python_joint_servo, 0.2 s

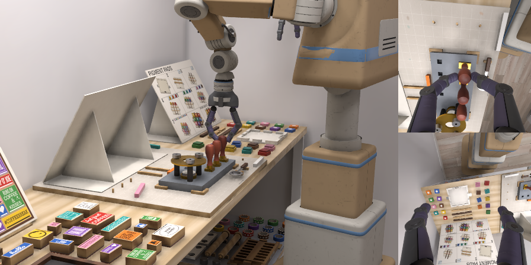R joints 132 30 -93 124 -84 40 96, 287 -196 401, 0 0 -100, 0 100 0, 126, tips 0 -74 146, 0 74 147. L joints 97 27 -128 120 -56 -11 -164, 296 226 112, 0 0 -100, -95 -31 0, 21, tips 0 19 145, 0 -19 146. Torso joints 601. Base. Camera -598 1701 540, 54 -81 -23, -83 -56 1
right.servo_j([2.301, 0.519, -1.622, 2.168, -1.461, 0.693, 1.674])
right.gripper.move(0.126)
right.move_thumb(0.000, -0.074, 0.146)
right.move_index(0.000, 0.074, 0.147)
left.servo_j([1.701, 0.467, -2.231, 2.093, -0.982, -0.189, -2.869])
left.gripper.move(0.021)
left.move_thumb(0.000, 0.019, 0.145)
left.move_index(0.000, -0.019, 0.146)
torso.move(0.601)
base.move(0.000, 0.000, 0.000)

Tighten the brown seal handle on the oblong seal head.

left.servo_j([1.701, 0.468, -2.230, 2.093, -0.983, -0.188, -2.863])
left.gripper.move(0.007)
left.move_thumb(0.000, 0.016, 0.144)
left.move_index(0.000, -0.013, 0.144)
